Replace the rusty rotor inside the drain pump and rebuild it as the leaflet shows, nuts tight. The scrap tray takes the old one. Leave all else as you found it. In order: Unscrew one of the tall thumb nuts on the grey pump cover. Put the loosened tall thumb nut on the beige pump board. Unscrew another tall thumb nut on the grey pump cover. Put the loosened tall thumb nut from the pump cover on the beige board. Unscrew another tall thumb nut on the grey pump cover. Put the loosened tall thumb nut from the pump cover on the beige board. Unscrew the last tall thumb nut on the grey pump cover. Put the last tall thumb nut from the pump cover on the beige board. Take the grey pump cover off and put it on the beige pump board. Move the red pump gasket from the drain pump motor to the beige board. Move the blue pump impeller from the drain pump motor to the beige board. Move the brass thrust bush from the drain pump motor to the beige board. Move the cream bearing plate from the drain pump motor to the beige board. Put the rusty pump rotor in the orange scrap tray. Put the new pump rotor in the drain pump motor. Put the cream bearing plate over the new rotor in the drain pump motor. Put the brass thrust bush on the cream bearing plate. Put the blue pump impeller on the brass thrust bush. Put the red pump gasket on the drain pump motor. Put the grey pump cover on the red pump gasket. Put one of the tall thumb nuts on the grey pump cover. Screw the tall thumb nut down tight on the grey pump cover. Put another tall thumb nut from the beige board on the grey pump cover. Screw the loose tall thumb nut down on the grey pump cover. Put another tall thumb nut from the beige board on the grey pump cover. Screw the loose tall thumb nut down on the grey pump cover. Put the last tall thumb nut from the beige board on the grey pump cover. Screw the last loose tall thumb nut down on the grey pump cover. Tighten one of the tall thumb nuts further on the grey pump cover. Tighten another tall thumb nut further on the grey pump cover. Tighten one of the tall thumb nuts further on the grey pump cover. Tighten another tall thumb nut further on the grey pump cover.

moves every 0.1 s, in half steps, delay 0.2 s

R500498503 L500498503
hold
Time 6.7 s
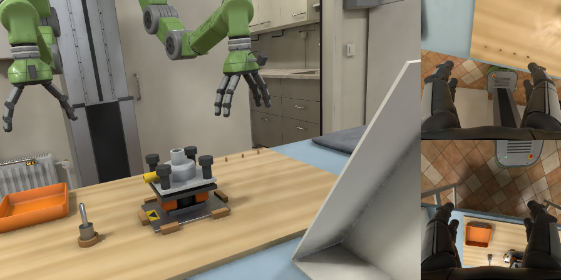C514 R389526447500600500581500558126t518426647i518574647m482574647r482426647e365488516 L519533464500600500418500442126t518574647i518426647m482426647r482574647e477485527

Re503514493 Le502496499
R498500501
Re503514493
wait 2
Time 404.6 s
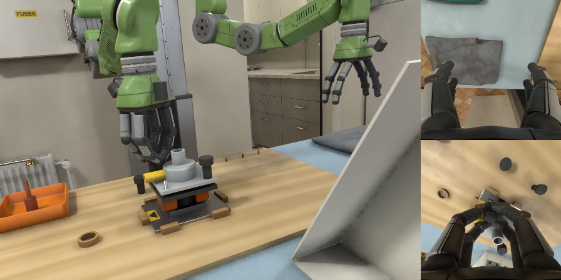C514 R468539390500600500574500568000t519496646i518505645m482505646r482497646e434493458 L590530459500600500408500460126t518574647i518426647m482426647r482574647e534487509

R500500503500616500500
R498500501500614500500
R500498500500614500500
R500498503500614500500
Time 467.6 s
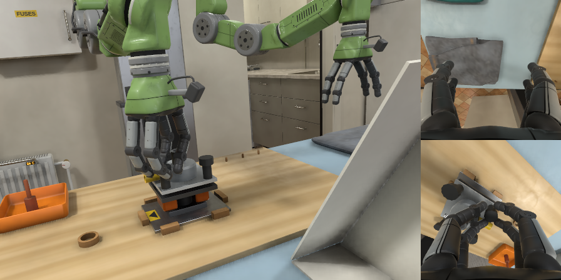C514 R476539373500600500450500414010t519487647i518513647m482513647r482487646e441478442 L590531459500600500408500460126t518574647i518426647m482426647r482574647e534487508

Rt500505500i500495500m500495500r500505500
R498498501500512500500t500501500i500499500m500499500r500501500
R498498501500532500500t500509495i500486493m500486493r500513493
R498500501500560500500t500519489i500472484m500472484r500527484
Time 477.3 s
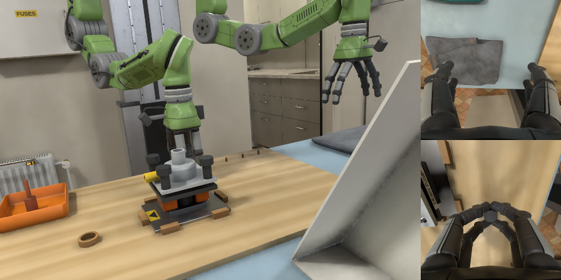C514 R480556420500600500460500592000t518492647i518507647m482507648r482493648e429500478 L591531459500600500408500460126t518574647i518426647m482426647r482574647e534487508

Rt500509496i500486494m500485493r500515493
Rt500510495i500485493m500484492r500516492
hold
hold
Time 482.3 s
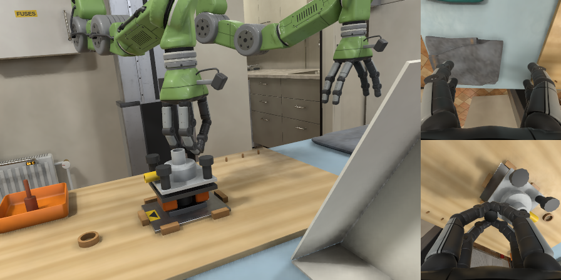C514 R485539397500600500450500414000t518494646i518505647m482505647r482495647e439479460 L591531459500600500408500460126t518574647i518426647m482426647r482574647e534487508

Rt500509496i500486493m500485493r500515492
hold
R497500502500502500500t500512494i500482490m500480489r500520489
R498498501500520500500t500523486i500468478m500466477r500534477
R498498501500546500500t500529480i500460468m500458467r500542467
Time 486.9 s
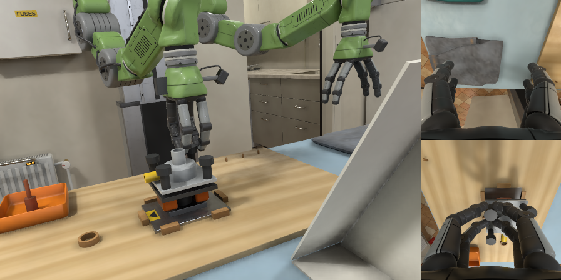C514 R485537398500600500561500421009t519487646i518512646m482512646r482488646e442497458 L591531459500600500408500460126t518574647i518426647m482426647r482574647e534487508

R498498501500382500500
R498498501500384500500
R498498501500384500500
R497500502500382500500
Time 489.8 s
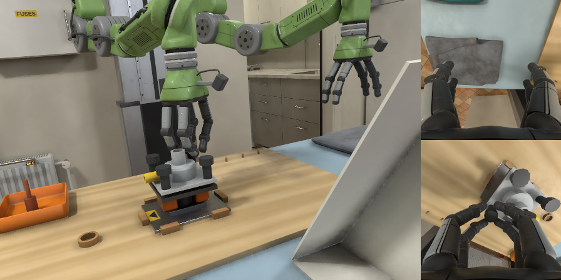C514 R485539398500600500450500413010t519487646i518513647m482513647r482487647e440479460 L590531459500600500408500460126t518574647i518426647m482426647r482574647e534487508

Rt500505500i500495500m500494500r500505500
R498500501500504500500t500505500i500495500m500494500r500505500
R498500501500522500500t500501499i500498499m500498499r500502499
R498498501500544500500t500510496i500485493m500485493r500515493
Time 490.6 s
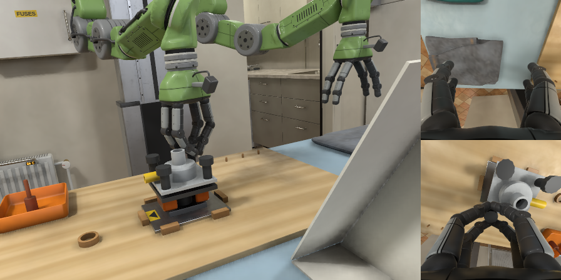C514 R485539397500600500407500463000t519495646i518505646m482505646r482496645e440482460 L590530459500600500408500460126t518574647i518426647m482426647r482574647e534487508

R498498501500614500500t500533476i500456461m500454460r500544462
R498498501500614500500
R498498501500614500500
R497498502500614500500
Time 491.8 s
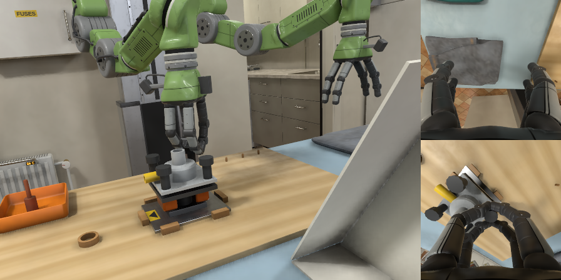C514 R485539398500600500552500585000t519496646i518505645m482505646r482496645e441493459 L590531459500600500408500460126t518574647i518426647m482426647r482574647e534487508

R498500501500614500500
R497498502500614500500
R498498501500616500500
R498500501500616500500
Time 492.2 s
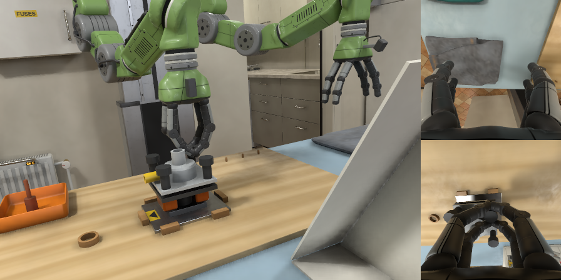C514 R485539398499600500599501515000t519496646i518505645m482505646r482496645e441496458 L590531459500600500408500460126t518574647i518426647m482426647r482574647e534487508

R498498501500614500500
R497498502499614498500
R498498501499614498500
R498500501500614500500
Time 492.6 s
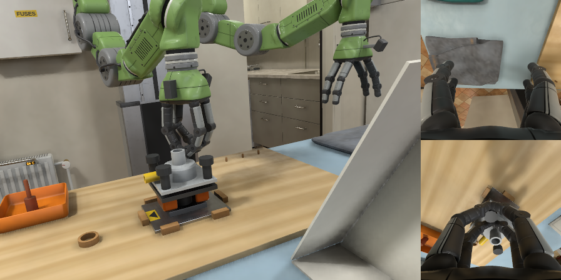C514 R485539398499600500575500434000t519496646i518505645m482505646r482496645e442499458 L590531459500600500408500460126t518574647i518426647m482426647r482574647e534487508

R498498501500614500500
R497498502500606500500
R497500502500566500500
R498498501499524498500
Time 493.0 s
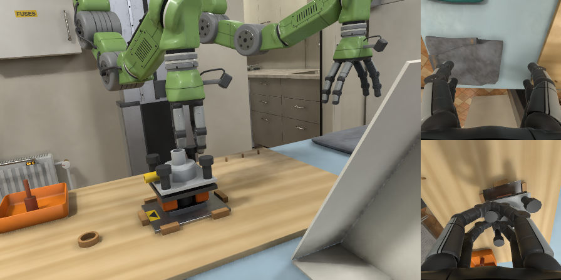C514 R485539398499600500500500400000t519496646i518505645m482505646r482496645e442501457 L590531459500600500408500460126t518574647i518426647m482426647r482574647e534487508

Rt499530478i500458465m500456464r500541466
Rt499526483i500463473m500461472r500536473
R498498501500498500500t499523485i500466476m500465475r500533477
R498498501500492500500t500516490i500474484m500473483r500524484
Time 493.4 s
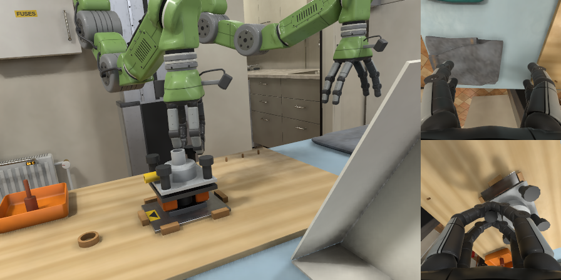C514 R485539398500600500489500401000t519496645i518505646m482505646r482496645e442501457 L590530459500600500408500460126t518574647i518426647m482426647r482574647e534487508

R497498502500478500500t500503498i500493496m500492495r500506496
R497494502500440500500t500493501i500507501m500506500r500492501
R500490503500402500500t500492501i500508501m500508500r500492501
R500488503500386500500i500507501m500507501r500493501
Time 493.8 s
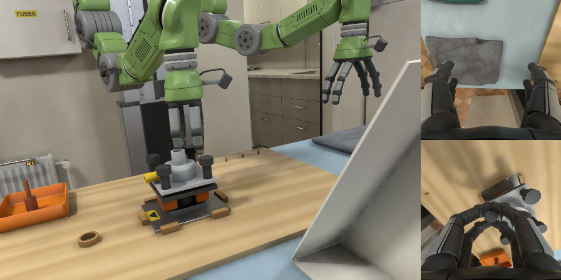C514 R485539398500600500512500401000t519493646i518506646m482506646r482494645e442501457 L591531459500600500408500460126t518574647i518426647m482426647r482574647e534487508

R497488502500384500500
R496492501500384500500
R497498500500382500500
R498500501500382500500
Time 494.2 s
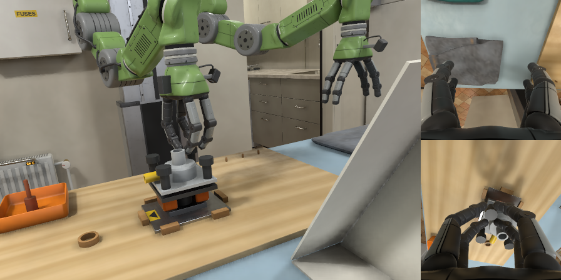C514 R485537398500600500584500446010t519487647i518513647m482513647r482487646e442498457 L590531459500600500408500460126t518574647i518426647m482426647r482574647e534487508

R498500501500384500500
R498498501500384500500
R498498501500384500500
R497498502500384500500
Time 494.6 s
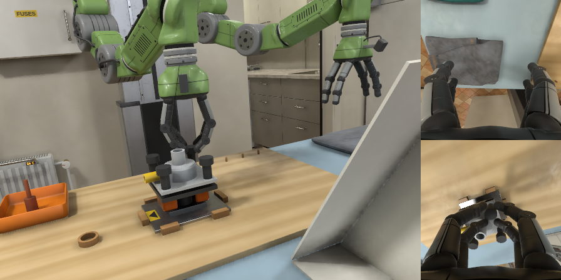C514 R485537398500600500595500531011t519487647i518513647m482513647r482487646e441495458 L591531459500600500408500460126t518574647i518426647m482426647r482574647e534487508

R497500502500384500500
R498500501500384500500
R498498501500382500500
R497498502500382500500
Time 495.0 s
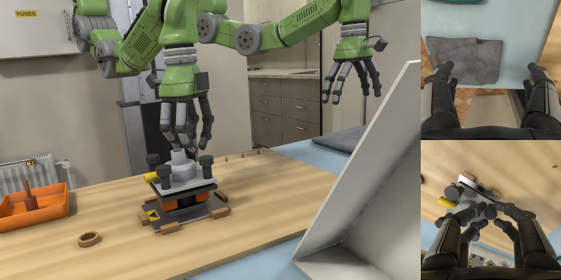C514 R485537398500600500535500594011t519487647i518513647m482513647r482487646e441492458 L590531459500600500408500460126t518574647i518426647m482426647r482574647e534487508

R497498502499384498500
R497498502499384498500
R498498501500384500500
R498500501500384500500
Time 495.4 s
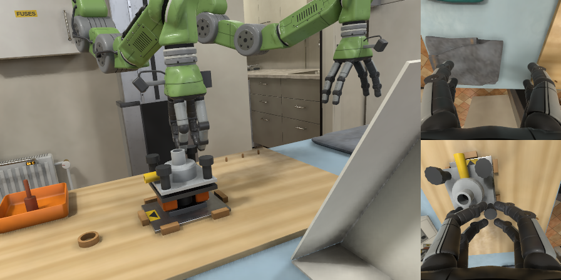C514 R485537398500600500440500580011t519487647i518513647m482513647r482487646e440489459 L590531459500600500408500460126t518574647i518426647m482426647r482574647e534487508

R498500501499384498500
R498498501499384498500
R497498502500382500500
R497502502500384500500
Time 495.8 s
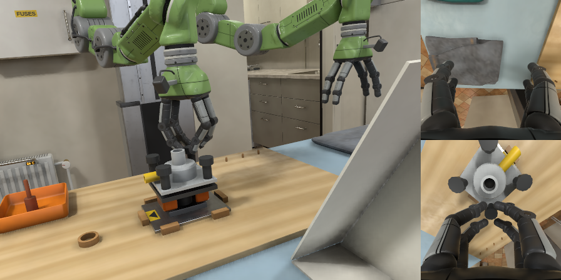C514 R485537397500600500401500515011t519487647i518513647m482513647r482487646e440485460 L591531459500600500408500460126t518574647i518426647m482426647r482574647e534487508

R497506500499384498500
R497508500500382500500
R498508501500392500500
R498504501500432500500
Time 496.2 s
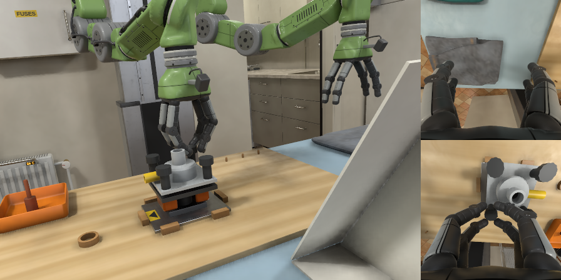C514 R485538398500600500426500432009t519487647i518512646m482513647r482487646e440482460 L590530459500600500408500460126t518574647i518426647m482426647r482574647e534487508

hold
hold
hold
R498500501499500498500t500505500i500495500m500495500r500505500
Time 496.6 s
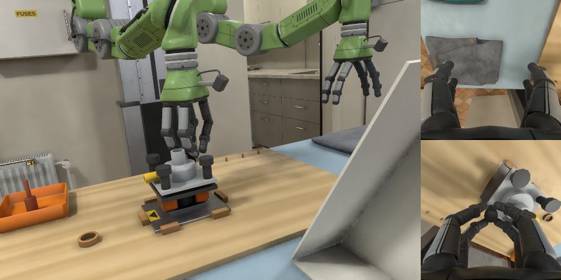C514 R486539398500600500450500413010t519487647i518513647m482513647r482487646e440481460 L591531459500600500408500460126t518574647i518426647m482426647r482574647e534487508

hold
Rt500505500i500495500m500494500
Rt500505500i500494500m500494500r500505500
R497498502500512500500t500505500r500505500
R497498502500532500500t500509496i500487494m500486494r500513494
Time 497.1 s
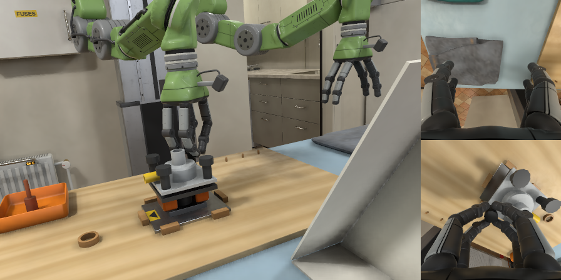C514 R486539397500600500450500413000t519492647i518508647m482508647r482492647e440481460 L590531459500600500408500460126t518574647i518426647m482426647r482574647e534487508

R498498501500560500500t500522487i500469480m500469480r500531481
R498498501500590500500t500527483i500462473m500463473r500537474
R498498501500608500500t500528482i500461471m500461471r500538472
R498498501500614500500t500530479i500458467m500458467r500540468
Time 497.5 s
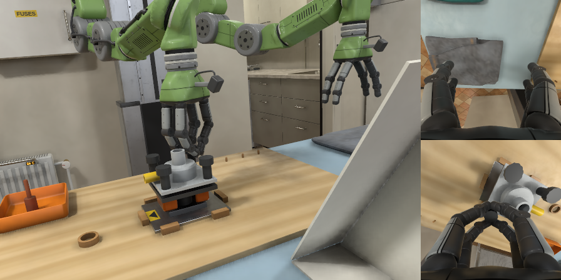C514 R485539397500600500424500435000t519495646i518505646m482505646r482495646e440483460 L591531459500600500408500460126t518574647i518426647m482426647r482574647e534487508

R497498502500616500500t500532477i500455462m500455462r500543464
R498498501500616500500t499534475i500454460m500454459r500544461
R498500501500614500500
R498498501500614500500
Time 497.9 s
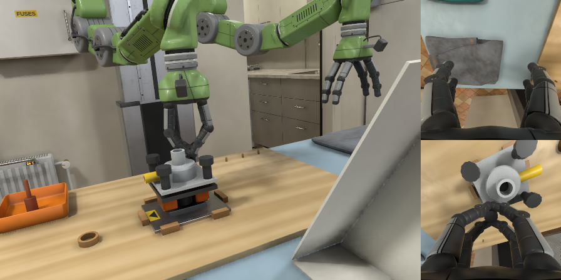C514 R485539398500600500401500516000t519496646i518505646m482505646r482496645e440487459 L590531459500600500408500460126t518574647i518426647m482426647r482574647e534487508

R498498501500614500500
R498500501500614500500
R498498501500614500500
R498498501500614500500
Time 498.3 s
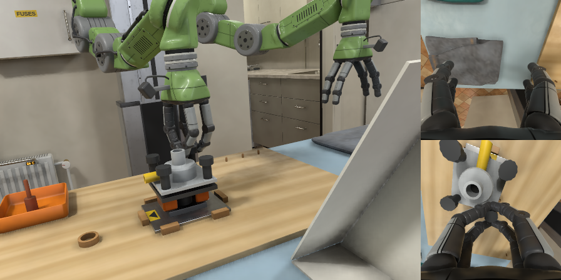C514 R485539397500600500449500586000t518496646i518505646m482505646r482496645e440491459 L590531459500600500408500460126t518574647i518426647m482426647r482574647e534487508

R498500501500614500500
R498500501500614500500
R500498503500614500500
R498498501500614500500
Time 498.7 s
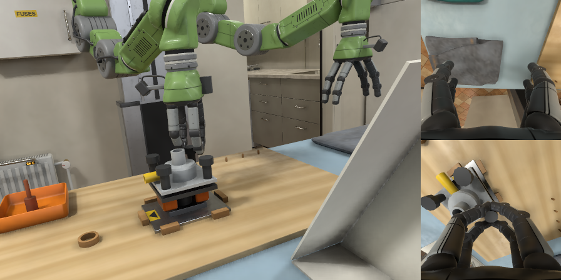C514 R485539398500600500533500594000t518496646i518505646m482505646r482496645e441494459 L590530459500600500408500460126t518574647i518426647m482426647r482574647e534487508

R498500501500616500500
R498498501500614500500
R498498501500614500500
R498500501500614500500
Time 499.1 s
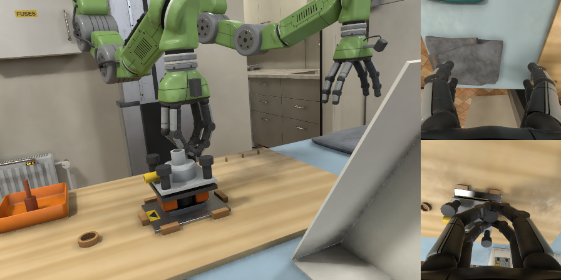C514 R485539398500600500593500536000t518496646i518505646m482505646r482496645e441497458 L590530459500600500408500460126t518574647i518426647m482426647r482574647e534487508

R498500501500614500500
R498498501500616500500
R498500501500614500500
R498500501499614498500
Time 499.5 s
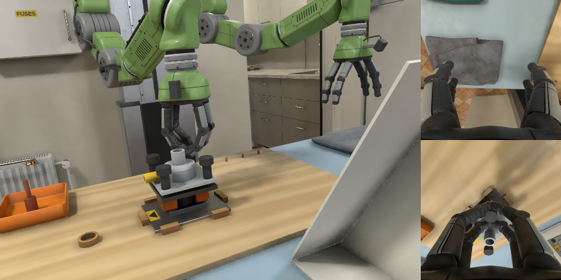C514 R485539398499600500581501442000t518496646i518505646m482505646r482496645e442499457 L590530459500600500408500460126t518574647i518426647m482426647r482574647e534487508

R498498501499614498500
R497498502500614500500
R498498501500588500500
R498500501500542500500
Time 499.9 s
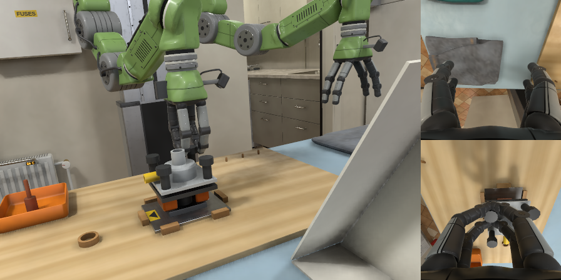C514 R486539398500600500519500402000t518496646i518505646m482505646r482496645e442502457 L590530459500600500408500460126t518574647i518426647m482426647r482574647e534487508

hold
hold
R498498501500492500500t500531478i500457464m500457464r500542466
R498496501500478500500t500523485i500466476m500466476r500532477
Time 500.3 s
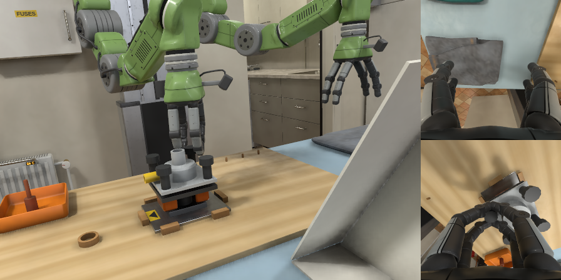C514 R486539398500600500489500401000t518496646i518505646m482505646r482496645e442502457 L590530459500600500408500460126t518574647i518426647m482426647r482574647e534487508

R498494501500440500500t500506495i500488492m500488492r500511493
R498490501499402498500t500493501i500506500m500506500r500493501
R497488502499386498500t500491501i500508500m500508500r500492501
R497488502500384500500t500493501r500493501
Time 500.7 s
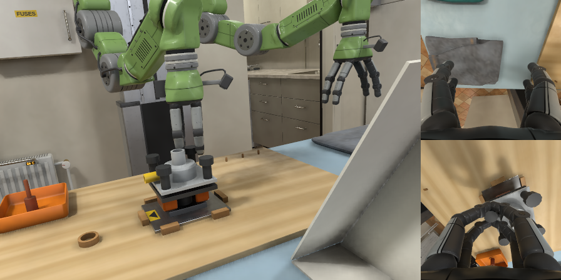C514 R486539398500600500522500403000t519494646i518505646m482505646r482494646e442501457 L591531459500600500408500460126t518574647i518426647m482426647r482574647e534487508

R497492502501384502500i500505501m500505501
R498496501500382500500
R498500501500382500500
R498500501500384500500
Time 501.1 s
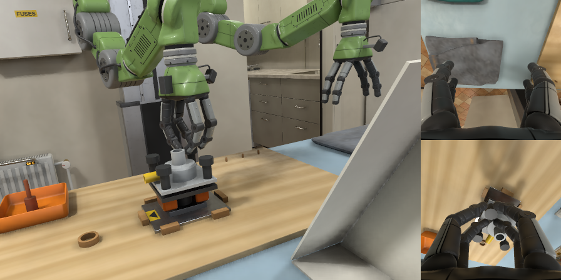C514 R485537398500600500589500455010t519487646i518513646m482512646r482487647e442498457 L590531459500600500408500460126t518574647i518426647m482426647r482574647e534487508

R498498501500384500500
R497498502500384500500
R498498501500384500500
R498498501500382500500
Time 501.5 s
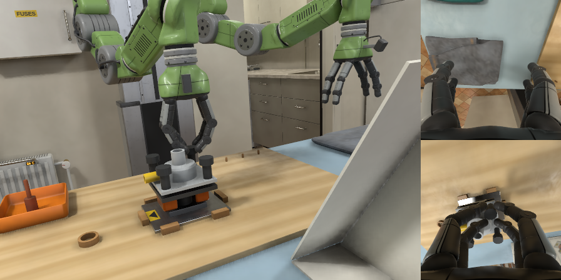C514 R485537398500600500591500542010t519487646i518513647m482513647r482487647e441495458 L591531459500600500408500460126t518574647i518426647m482426647r482574647e534487508

R498498501500382500500
R497500502500384500500
R497498502500384500500
R497498502500382500500
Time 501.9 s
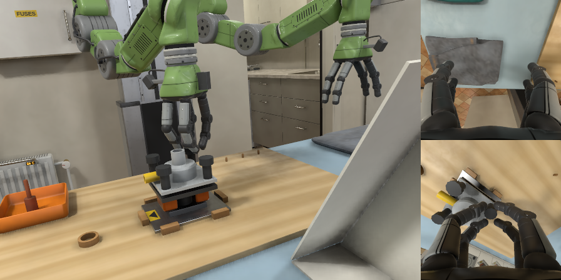C514 R485537398500600500514500599010t519487646i518513647m482513647r482487647e441492458 L591531459500600500408500460126t518574647i518426647m482426647r482574647e534487508

R498498501499382498500
R498500501499384498500
R498500501500384500500
R497500502500384500500
